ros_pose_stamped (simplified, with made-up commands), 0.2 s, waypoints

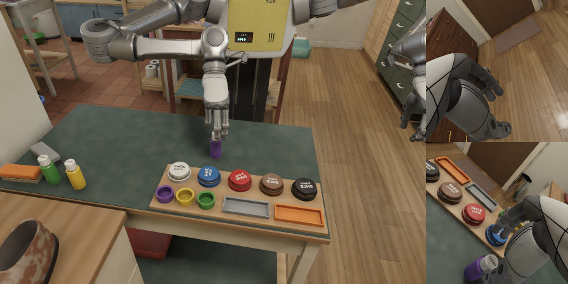R 555 -131 917, 3 0 -100, 100 3 3, 60, tips 12 13 134, 26 89 136, 7 89 135, -11 43 72. L 565 401 922, 0 0 -100, -100 -9 0, 42, tips 14 -21 134, 25 -80 135, 7 -80 135, -12 -81 131. Base. Camera 1193 -138 1376, -78 -2 -63, -2 100 0
right_pose: {position: {x: 0.5546, y: -0.1309, z: 0.9173}, orientation: {x: 0.697, y: 0.717, z: 0.010, w: 0.008}}
right_gripper: {position: 0.0601}
right_thumb: {thumb_x: 0.0124, thumb_y: 0.0131, thumb_z: 0.1342}
right_index: {index_x: 0.0258, index_y: 0.0894, index_z: 0.1356}
right_middle: {middle_x: 0.0069, middle_y: 0.0893, middle_z: 0.1353}
right_ring: {ring_x: -0.0106, ring_y: 0.0434, ring_z: 0.0717}
left_pose: {position: {x: 0.5646, y: 0.4014, z: 0.9219}, orientation: {x: 0.737, y: -0.676, z: 0.001, w: 0.000}}
left_gripper: {position: 0.0424}
left_thumb: {thumb_x: 0.0137, thumb_y: -0.0213, thumb_z: 0.1345}
left_index: {index_x: 0.0247, index_y: -0.0801, index_z: 0.1354}
left_middle: {middle_x: 0.0068, middle_y: -0.0798, middle_z: 0.1352}
left_ring: {ring_x: -0.0115, ring_y: -0.0807, ring_z: 0.1315}
base: {forward: 0.0000, left: 0.0000, turn_left: 0.000}

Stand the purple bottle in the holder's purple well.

right_pose: {position: {x: 0.5477, y: -0.1425, z: 0.8926}, orientation: {x: 0.677, y: 0.735, z: 0.009, w: 0.006}}
right_gripper: {position: 0.0597}
right_thumb: {thumb_x: 0.0125, thumb_y: 0.0133, thumb_z: 0.1345}
right_index: {index_x: 0.0258, index_y: 0.0887, index_z: 0.1356}
right_middle: {middle_x: 0.0070, middle_y: 0.0894, middle_z: 0.1353}
right_ring: {ring_x: -0.0106, ring_y: 0.0441, ring_z: 0.0712}
left_pose: {position: {x: 0.5649, y: 0.4017, z: 0.9216}, orientation: {x: 0.737, y: -0.676, z: 0.000, w: -0.002}}
left_gripper: {position: 0.0426}
left_thumb: {thumb_x: 0.0133, thumb_y: -0.0212, thumb_z: 0.1345}
left_index: {index_x: 0.0246, index_y: -0.0795, index_z: 0.1354}
left_middle: {middle_x: 0.0067, middle_y: -0.0797, middle_z: 0.1352}
left_ring: {ring_x: -0.0115, ring_y: -0.0813, ring_z: 0.1314}
base: {forward: 0.0007, left: 0.0001, turn_left: 0.000}
